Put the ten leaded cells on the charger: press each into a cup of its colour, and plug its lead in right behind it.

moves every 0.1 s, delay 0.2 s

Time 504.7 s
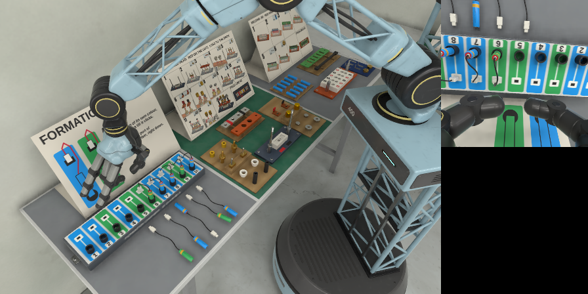C545 R433690412498600497437496423022t500476658i530619662m500522660r470625657e529556431

R494500539501505500500 B500500526
R494499539501505500500 B500500525
R494499539500505500500 B500500525
R494500540500505500500e498499515 B500500525
R495500539500505500500 B500500525
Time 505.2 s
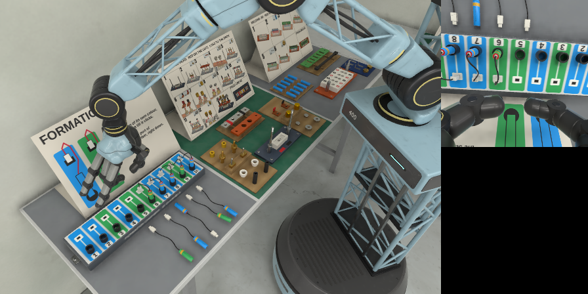C545 R433690413498600497437497423022t500476658i530619662m500522660r470625657e529557430

R495500538500505500500 B500500524
R494500539500506500500 B500500524
R494500539500505500500 B500500523
R495500536500505500500 B500500523
R495500536500505500500 B500500523
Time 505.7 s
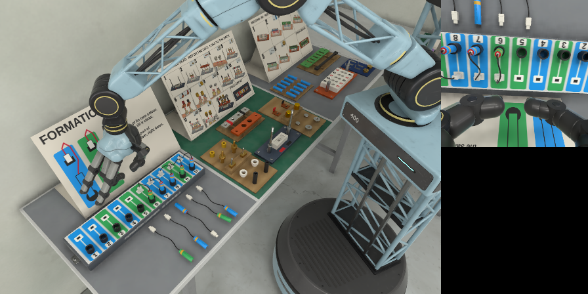C545 R433690414498600497436496423022t500476658i530619662m500522660r470625657e530557428

R495500535500505500500 B500500523
R495500535501504500500 B500500522
R495500535501504500500 B500500521
R495500534500505500500 B500500521
R496500534500505500500 B500500521
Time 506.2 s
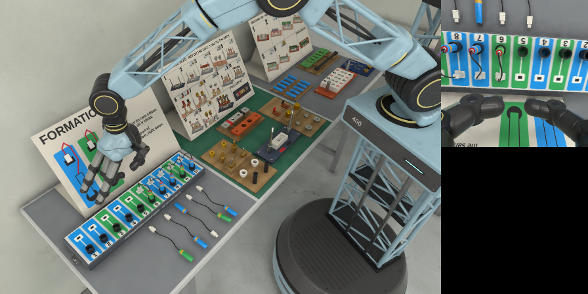C545 R432690415498600498436497423022t500476658i530619662m500522660r470625657e530557427

R496500532500504500500 B500500520
R496500532500504501500 B500500519
R495500532500504500500 B500500519
R496500531500504500500 B500500518
R496500528500504500500 B500500517
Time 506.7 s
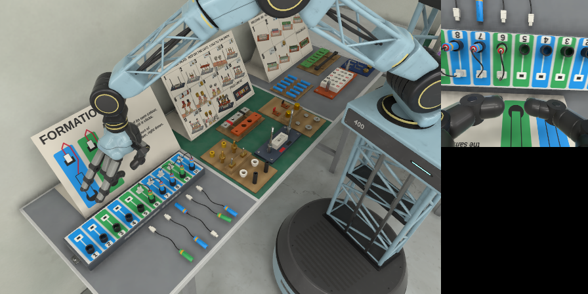C545 R432690417498600497435496424022t500476658i530619662m500522660r470625657e530557427

R496499528500504500500 B500500517
R496499527500504500500 B500500516
R497500526500503500500 B500500515
R497500525500503500500 B500500515
R497500523500503500500 B500500514
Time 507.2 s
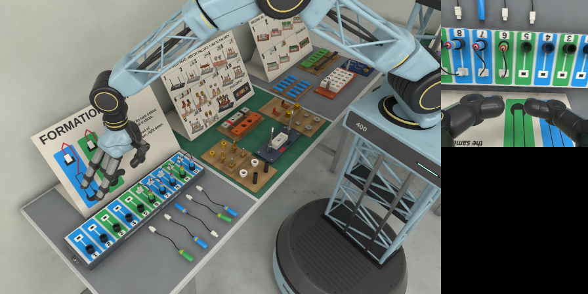C545 R432690418498600497435496424022t500476658i530619662m500522660r470625657e531558427

R497500522500503500500 B500500513
R497500522500503500500 B500500512
R497500521500503500500 B500500512
R497500519501503500500 B500500511
R498500517 B500500510
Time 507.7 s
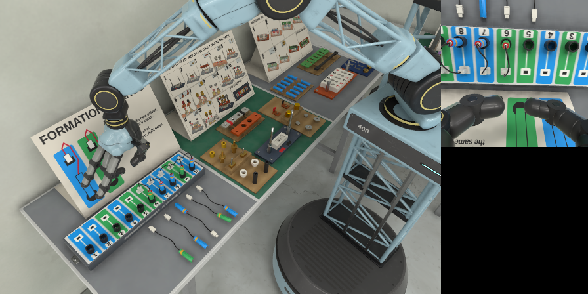C545 R432690420498600497434496425022t500476658i530619662m500522660r470625657e531558427

R498499517500502500500 B500500509
R498499517500503501500 B500500508
R498500515 B500500508
R499500513500501500500 B500500507
R499500511500501500500 B500500506
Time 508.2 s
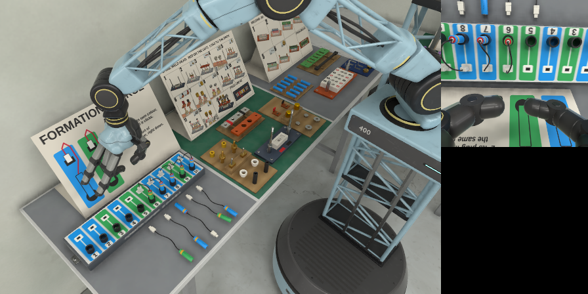C545 R432690421497600498434496425022t500476658i530619662m500522660r470625657e531558427

R499500511500502500500 B500500505
R499500510 B500500504
R499499508500501500500 B500500503
R499500507 B500500502
R499500505500501500500
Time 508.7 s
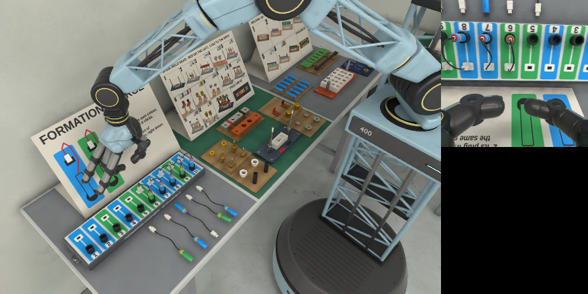C545 R431690423498600497433496426022t500476658i530619662m500522660r470625657e531559427

R501500492500499500500
R504499476500497500500
R505499479500497500500 B502500500
R504500494 B504500500
R503501505 B505500500
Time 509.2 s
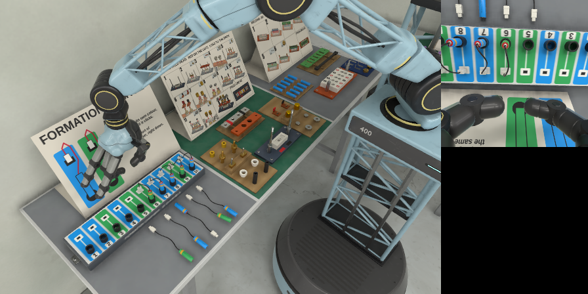C545 R432690417498600497435496424022t500476658i530619662m500522660r470625657e531558425

R504500505 B505500500
R506499505 B507500500
R507500506 B508500500
R507501507 B510500500
R507499507 B511500500
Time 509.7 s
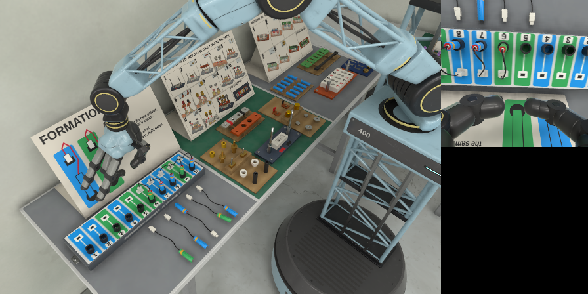C545 R432690417498600497435496424022t500476658i530619662m500522660r470625657e530556424

R508499508 B512500500
R509500508 B512500500
R511500509 B513500500
R511499509e505493500 B514500500
R511499510e506493501 B515500500
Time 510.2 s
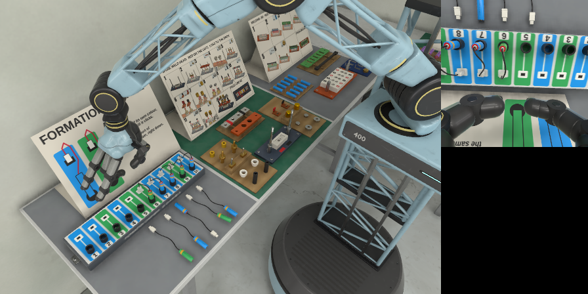C545 R432690417498600497435496424022t500476658i530619662m500522660r470625657e527552422

R511500510 B516500500
R512500511 B516500500
R512500511 B516500500
R513500512 B517500500
R513500512 B517500500
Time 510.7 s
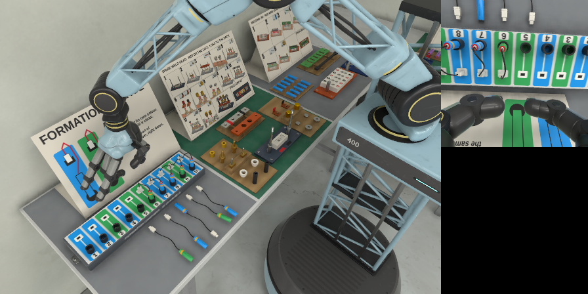C545 R432690417497600497435496424022t500476658i530619662m500522660r470625657e525548418

R512500511 B517500500
R513499512 B517500500
R512499512 B518500500
R512501512 B517500500
R512500511 B517500500
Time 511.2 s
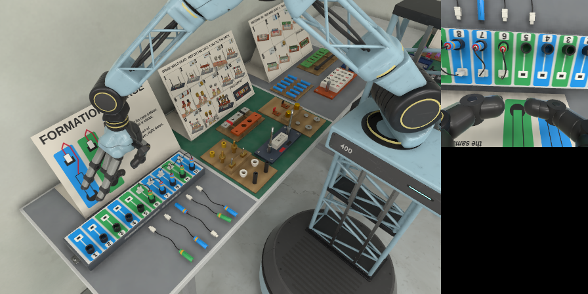C545 R432690417497600497435496424022t500476658i530619662m500522660r470625657e521544415

R513499511 B516500500
R512499511 B516500500
R511501511 B515500500
R510500510 B515500499
R510499509 B514500499
